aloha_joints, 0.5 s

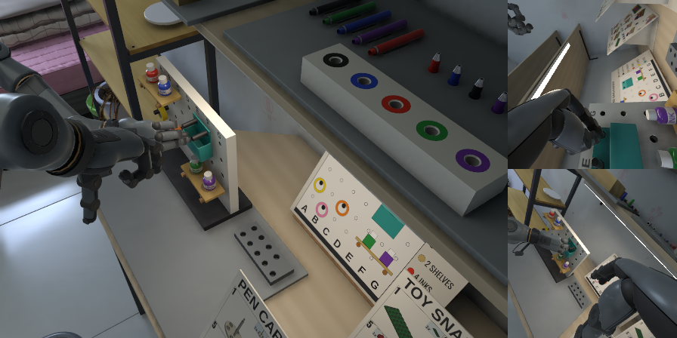R joints 47 78 1 119 97 -96 21, 492 -261 434, 0 0 -100, 87 50 0, 96, tips 17 -13 122, 29 105 124, 6 107 125, -13 40 67. L joints 62 52 -79 105 -37 -45 60, 662 3 247, 95 10 -31, -25 84 -48, 0, tips 15 -41 123, 24 -49 124, 6 -45 63, -14 -43 57. Torso joints 730. Camera 476 -727 921, 30 62 -73, 90 -44 0
[1.075, 0.913, -1.376, 1.830, -0.647, -0.782, 1.044, 0.00, 0.015, -0.041, 0.123, 0.024, -0.049, 0.124, 0.006, -0.045, 0.063, -0.014, -0.043, 0.057, 0.828, 1.368, 0.014, 2.083, 1.696, -1.683, 0.363, 1.00, 0.017, -0.013, 0.122, 0.029, 0.105, 0.124, 0.006, 0.107, 0.125, -0.013, 0.040, 0.067, 0.730]

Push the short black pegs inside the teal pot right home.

[1.075, 0.909, -1.372, 1.818, -0.649, -0.772, 1.046, 0.00, 0.019, -0.052, 0.119, 0.023, -0.036, 0.119, 0.006, -0.045, 0.063, -0.013, -0.042, 0.057, 0.828, 1.368, 0.015, 2.083, 1.697, -1.683, 0.362, 1.00, 0.017, -0.013, 0.122, 0.029, 0.107, 0.123, 0.006, 0.107, 0.125, -0.013, 0.040, 0.067, 0.730]
